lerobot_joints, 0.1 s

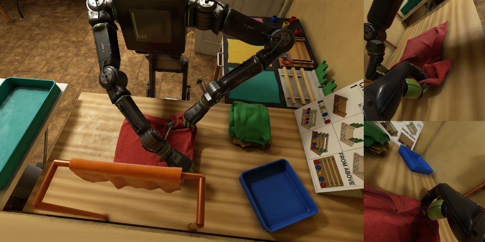R joints 63 -12 -75 32 91 -29 -40, 594 200 36, 14 26 -95, 44 85 30, 0, tips 16 47 121, 21 59 126, 4 54 124, -12 51 121, -28 53 109. L joints 81 69 -117 124 57 -28 13, 357 199 35, 0 0 -100, -57 82 0, 0, tips 18 -48 121, 23 -60 126, 5 -55 124, -13 -51 122, -28 -53 109. Torso joints 437. Base. Camera 820 196 812, -51 -5 -86, -9 100 0
{"right_j1.pos": 63.1, "right_j2.pos": -12.1, "right_j3.pos": -74.8, "right_j4.pos": 32.0, "right_j5.pos": 90.8, "right_j6.pos": -29.2, "right_j7.pos": -40.4, "right_grip.pos": 0, "right_thumb_x.pos": 15.9, "right_thumb_y.pos": 47.1, "right_thumb_z.pos": 120.7, "right_index_x.pos": 21.1, "right_index_y.pos": 59.4, "right_index_z.pos": 126.0, "right_middle_x.pos": 4.4, "right_middle_y.pos": 54.4, "right_middle_z.pos": 124.0, "right_ring_x.pos": -12.4, "right_ring_y.pos": 50.6, "right_ring_z.pos": 121.4, "right_little_x.pos": -28.0, "right_little_y.pos": 53.5, "right_little_z.pos": 109.4, "left_j1.pos": 81.3, "left_j2.pos": 69.2, "left_j3.pos": -116.5, "left_j4.pos": 124.3, "left_j5.pos": 57.1, "left_j6.pos": -27.6, "left_j7.pos": 12.8, "left_grip.pos": 0, "left_thumb_x.pos": 17.5, "left_thumb_y.pos": -48.2, "left_thumb_z.pos": 120.8, "left_index_x.pos": 23.1, "left_index_y.pos": -60.5, "left_index_z.pos": 126.3, "left_middle_x.pos": 4.6, "left_middle_y.pos": -54.7, "left_middle_z.pos": 124.2, "left_ring_x.pos": -12.7, "left_ring_y.pos": -51.1, "left_ring_z.pos": 121.8, "left_little_x.pos": -27.7, "left_little_y.pos": -53.1, "left_little_z.pos": 109.5, "t1.pos": 437.5, "forward.pos": 0.0, "left.pos": 0.0, "turn_left.pos": 0.0}

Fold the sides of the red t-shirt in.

{"right_j1.pos": 62.8, "right_j2.pos": -12.7, "right_j3.pos": -78.6, "right_j4.pos": 32.7, "right_j5.pos": 88.8, "right_j6.pos": -24.4, "right_j7.pos": -33.5, "right_grip.pos": 0, "right_thumb_x.pos": 18.4, "right_thumb_y.pos": 66.5, "right_thumb_z.pos": 110.6, "right_index_x.pos": 19.8, "right_index_y.pos": 40.0, "right_index_z.pos": 117.9, "right_middle_x.pos": 4.3, "right_middle_y.pos": 48.5, "right_middle_z.pos": 121.0, "right_ring_x.pos": -12.4, "right_ring_y.pos": 50.6, "right_ring_z.pos": 121.4, "right_little_x.pos": -27.8, "right_little_y.pos": 54.2, "right_little_z.pos": 109.4, "left_j1.pos": 81.8, "left_j2.pos": 70.8, "left_j3.pos": -118.0, "left_j4.pos": 123.7, "left_j5.pos": 59.6, "left_j6.pos": -25.6, "left_j7.pos": 8.5, "left_grip.pos": 0, "left_thumb_x.pos": 18.2, "left_thumb_y.pos": -66.8, "left_thumb_z.pos": 110.5, "left_index_x.pos": 19.4, "left_index_y.pos": -40.5, "left_index_z.pos": 118.0, "left_middle_x.pos": 4.6, "left_middle_y.pos": -49.2, "left_middle_z.pos": 121.4, "left_ring_x.pos": -12.7, "left_ring_y.pos": -50.9, "left_ring_z.pos": 121.7, "left_little_x.pos": -27.5, "left_little_y.pos": -53.5, "left_little_z.pos": 109.4, "t1.pos": 437.7, "forward.pos": -0.1, "left.pos": 0.0, "turn_left.pos": 0.0}
